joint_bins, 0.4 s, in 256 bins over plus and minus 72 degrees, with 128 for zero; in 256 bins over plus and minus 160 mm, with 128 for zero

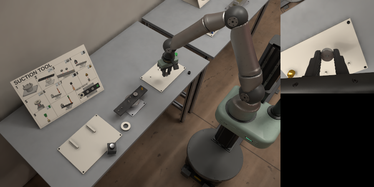R joints 101 29 24 114 -18 41 45, 107 -457 86, -1 0 -100, 94 -35 -1, 24. Torso joints 493. Base. Camera 971 69 1249, -45 -38 -81, -66 75 1

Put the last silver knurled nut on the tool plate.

116 133 138 114 123 140 121 34 128 128 128 128
